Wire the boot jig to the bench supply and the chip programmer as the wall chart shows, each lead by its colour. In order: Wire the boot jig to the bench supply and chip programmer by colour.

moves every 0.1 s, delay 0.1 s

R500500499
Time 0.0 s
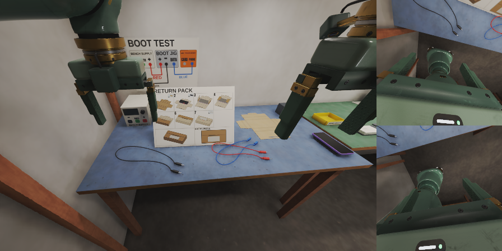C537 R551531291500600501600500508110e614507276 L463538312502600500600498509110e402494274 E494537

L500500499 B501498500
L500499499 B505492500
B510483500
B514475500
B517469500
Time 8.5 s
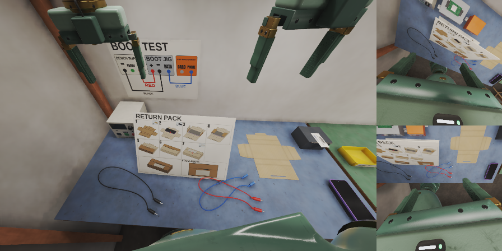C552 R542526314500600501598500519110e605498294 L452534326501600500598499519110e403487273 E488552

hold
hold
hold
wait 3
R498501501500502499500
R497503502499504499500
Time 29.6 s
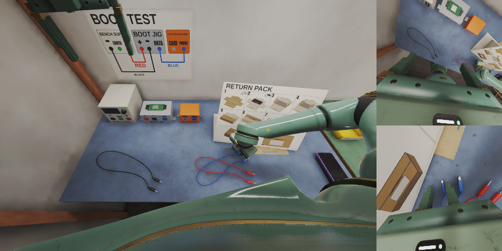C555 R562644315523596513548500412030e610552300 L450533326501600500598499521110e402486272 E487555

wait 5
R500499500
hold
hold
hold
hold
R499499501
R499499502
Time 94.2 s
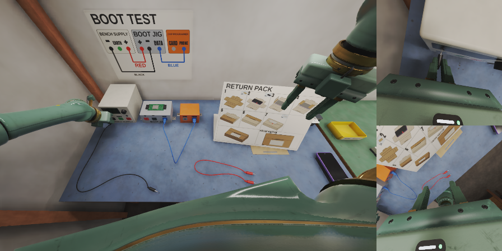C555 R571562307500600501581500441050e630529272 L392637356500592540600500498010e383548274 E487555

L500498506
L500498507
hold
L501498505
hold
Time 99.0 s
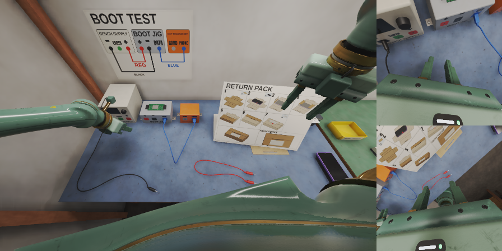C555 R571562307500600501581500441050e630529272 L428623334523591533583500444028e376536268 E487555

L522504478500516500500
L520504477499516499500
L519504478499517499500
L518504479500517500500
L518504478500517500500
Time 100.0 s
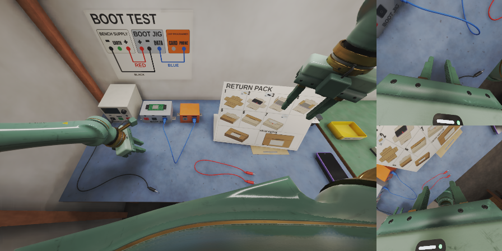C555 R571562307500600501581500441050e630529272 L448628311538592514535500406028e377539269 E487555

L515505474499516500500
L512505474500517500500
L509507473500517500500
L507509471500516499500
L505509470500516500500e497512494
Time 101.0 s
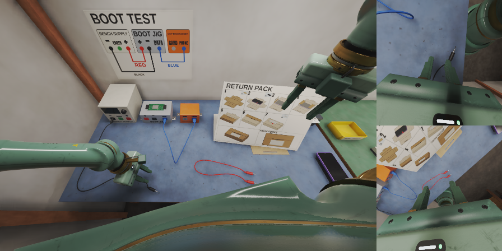C555 R571561307500600501581500441050e630529272 L455636282539592490477499403028e376546267 E487555

L500506483500509500500e498511493
L500504487500506500500e498509494
L500502493500503500500e499505497
hold
hold
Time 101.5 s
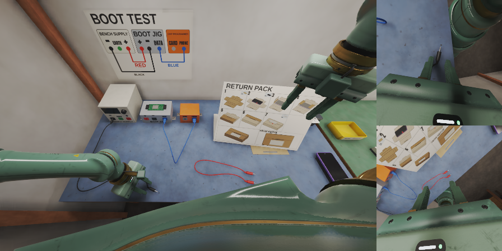C555 R571562307500600501581500441050e630529272 L455639273537592485463499407028e376551265 E487555

hold
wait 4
L500502499
L501505499
L503508499500501500500
L504509499
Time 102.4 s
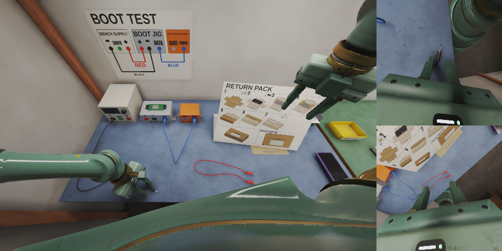C555 R571562307500600501581500441050e630529272 L455640273537592485463499407028e376551265 E487555

L504510499
L504509499
L503508499
L501505500500501500500
L500503500
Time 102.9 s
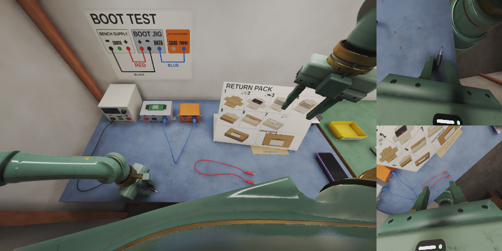C555 R571562307500600501581500441050e630529272 L457645273537592484462499408028e378555266 E487555

hold
L500500499
L500499499500500500472
hold
hold
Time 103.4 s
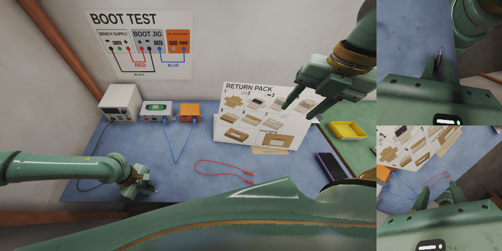C555 R571562307500600501581500441050e630529272 L457646273537592484461499408011e379556267 E487555

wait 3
L501496502500499500500
L501490504500497500500
L502484506500496500500
L503481508500496500500
L503479512500493500500
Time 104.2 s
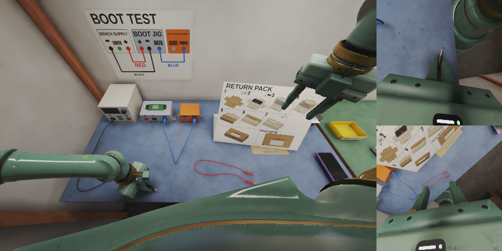C555 R571562307500600501581500441050e630529272 L458642275537592485465499406010e378554267 E487555

L502480515500490500500
L501486516500488500500
L499492518500486500500
L497496520500484500500
L495497521500484500500
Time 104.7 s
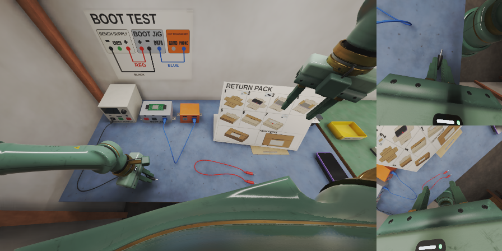C555 R571562307500600501581500441050e630529272 L459634282539592492483499401010e376549267 E487555

L495497521500484499500
L495497521501484500500
L495498520501484500500
L495499520500484500500
L495499520500484500500
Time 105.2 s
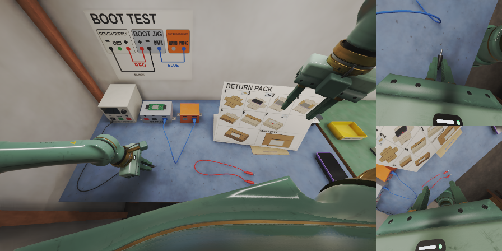C555 R571562307500600501581500441050e630529272 L456632295540591506516499401010e375549265 E487555

L495498520500484500500
L495498520500484500500
L496499520500484500500
L496499520501484500500
L496499520501484500500
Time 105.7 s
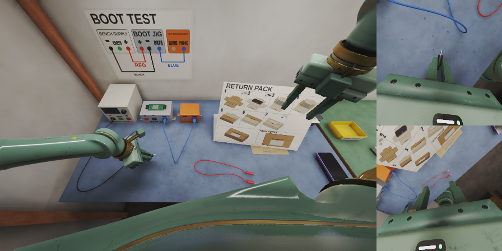C555 R571562307500600501581500441050e630529272 L454632305537592516542498409010e376550266 E487555

L497499520500484500500
L497500520500484500500
L496500520501484500500
L496501519500484500500
L496501519500484500500
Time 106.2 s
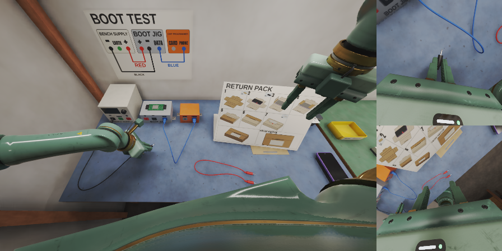C555 R571562307500600501581500441050e630529272 L452632315531591526567499426010e378553268 E487555

L497502519500484500500e508502509
L497502519501484501500
L497502519501484501500
L498502519500484500500
L497502519500484500500
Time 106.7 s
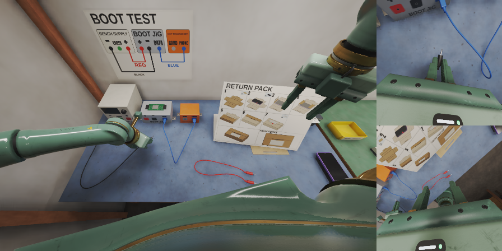C555 R571562307500600501581500441050e630529272 L451633326521591534586499449010e383555272 E487555

L497502519500484500500
L497501519500485500500
L497501519500485500500
L498502519501484500500
L498503521501486500500
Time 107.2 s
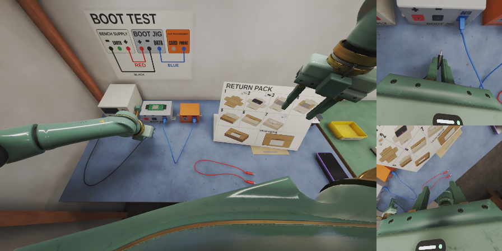C555 R571561307500600501581500441050e630529272 L449634336511592538597499476010e389557277 E487555

L499504523500488500500
L500504524500491500500
L500503523500494500500
L500502517501496500500
L501501512
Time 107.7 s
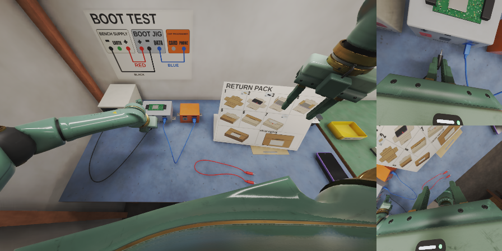C555 R571562307500600501581500441050e630529272 L449637350503592540600499497010e399560283 E487555

L501500506500499500500
hold
hold
hold
L501500501
L501500502
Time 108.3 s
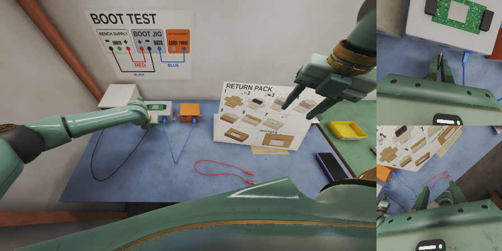C555 R571561307500600501581500441050e630529272 L449637352502592540600499498010e400560284 E487555

L502500502500500501500
L502500502
hold
L501499500
hold
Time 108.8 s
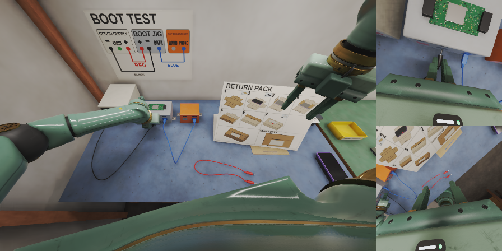C555 R571562307500600501581500441050e630529272 L450637353501592540600499498010e402561285 E487555

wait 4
L500499501
L500499503
L500499504
L499499503
L500499503
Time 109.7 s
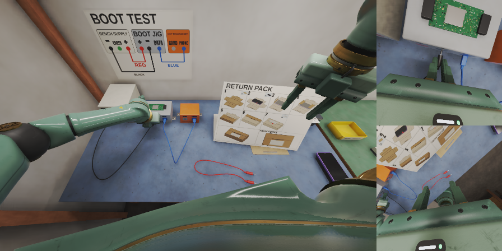C555 R571562307500600501581500441050e630529272 L450637354501592539600500499010e402561285 E487555

hold
L500499501
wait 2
L500499502
hold
L501499503e502497502
L501499504e502497502
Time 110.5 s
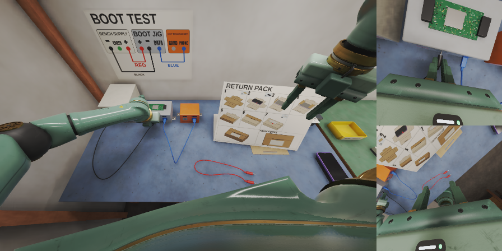C555 R571561307500600501581500441050e630529272 L450637355501592539600499499010e403560286 E487555

L501499504e503499502
L501499505e503500501
L500499506e503500501
L500499506e502500501
L500499506
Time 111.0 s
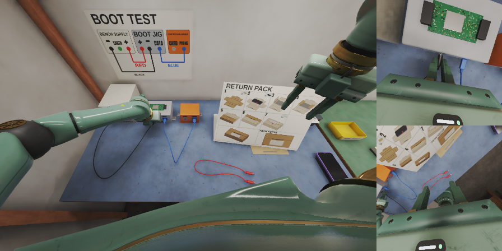C555 R571562307500600501581501441050e630529273 L450637357501592539600499499010e405560287 E487555

hold
hold
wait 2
L500499504
L500499505
hold
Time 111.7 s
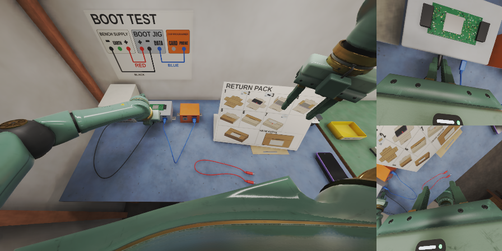C555 R571562307500600501581501441050e630529273 L450637358501592539600500498010e405560287 E487555

hold
L500499504
L500499503
L501499501
L501499499
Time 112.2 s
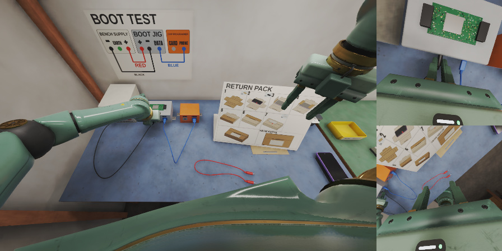C555 R571562307500600501581500441050e630529272 L450637357501592539600500499010e405560287 E487555

L501499497
L501499496
hold
hold
hold
L501499496500500500517
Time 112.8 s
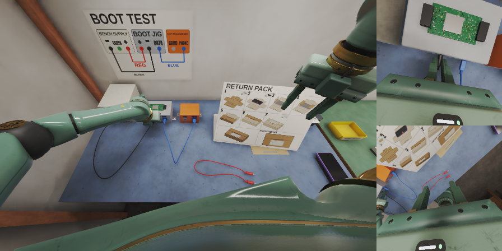C555 R571562307500600501581500441050e630529272 L450637357501592540600500499010e404560286 E487555

hold
hold
hold
hold
hold
hold
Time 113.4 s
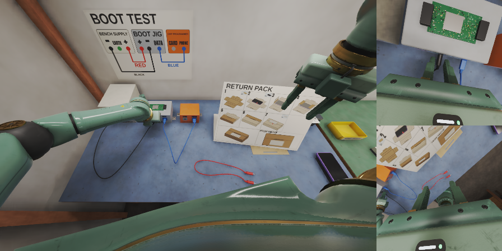C555 R571562307500600501581500441050e630529272 L451637356501591540600500499028e404560286 E487555

hold
L500498499
L500492496
L500485493
L500480491
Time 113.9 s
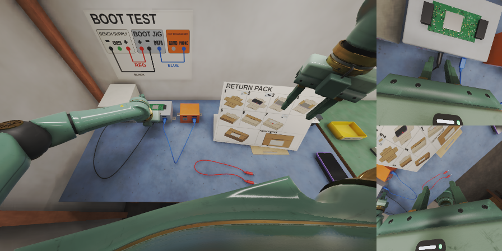C555 R571562307500600501581500441050e630529272 L450635355501591540600500499027e402558286 E487555

L500477490
L500475490
L500478490
L501482492
L501489495
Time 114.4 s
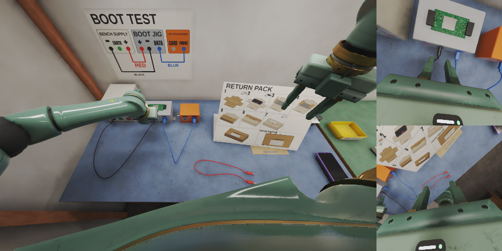C555 R571562307500600501581500441050e630529272 L450623350501591541600500499027e396552284 E487555

L500495498
hold
hold
L500500499
B499494500
B496483500
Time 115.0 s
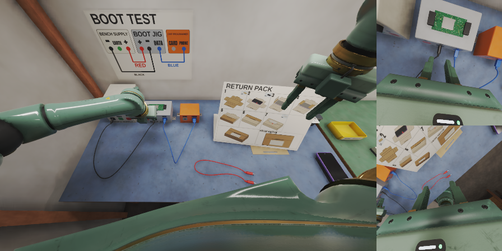C555 R571562307500600501581500441050e631529272 L451621349501592540600500499027e397552284 E487555

B494474500
L504499500500500500500 B492468500
L501499500 B491465500
B492469501
B495476501
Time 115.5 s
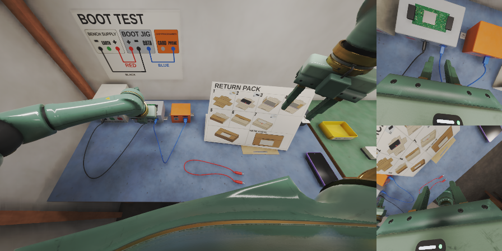C555 R571562307500600501581501441050e631529272 L450621349501592540600499499027e397552284 E487555

B497486500
hold
hold
hold
hold
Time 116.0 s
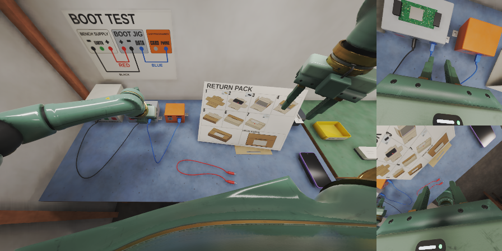C555 R571562307500600501581500441050e630529272 L451621349501592540600499499027e396552284 E487555

hold
L504500497500502500500
L508500493500505500500
L514500488500508500500
L520500485500511500500
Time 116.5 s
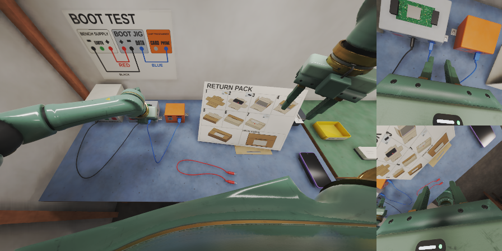C555 R571562307500600501581500441050e630529272 L453621347503592540600499494027e396552284 E487555

L525500481500514500500
L528500477500516500500
L529500475500517500500
L530500476500517500500
L530500477500517500500
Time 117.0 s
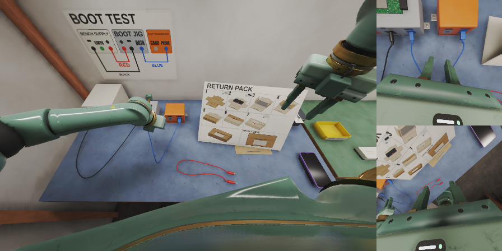C555 R571562307500600501581500441050e630529272 L465622337513592538595499470027e396553284 E487555

L530501478500517500500
L530501478499517500500
L531500477499517499500
L531501477500517499500
L532502476500517500500e515502507
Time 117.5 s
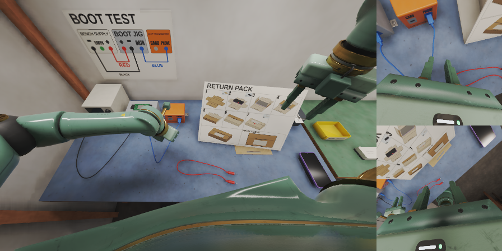C555 R571562307500600501581500441050e630529272 L483622324525592531579499439027e403556287 E487555

L530503477500516500500e517502508
L530505478500517500500
L530506479500517500500
L531505481500517500500
L533506481500517500500
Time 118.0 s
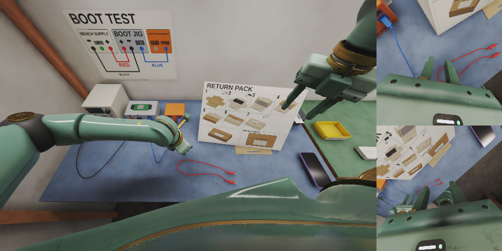C555 R571562307500600501581500441050e630529272 L498624313533592523559500419027e410558290 E487555

L533507481500517499500
L532508482500517499500
L531508483500517500500
L532510483500517500500
L532511483500516500500
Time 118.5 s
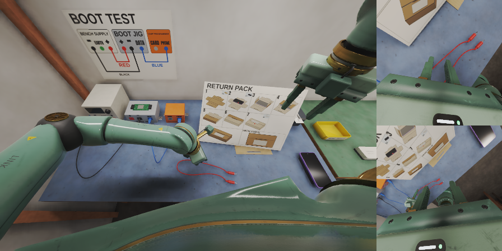C555 R571562307500600501581500441050e630529272 L515629303538592512530500405027e424561293 E487555

L531512483500517500500
L531512484500517500500
L531511485500517499500
L530511484500516499500
L526510486500514500500
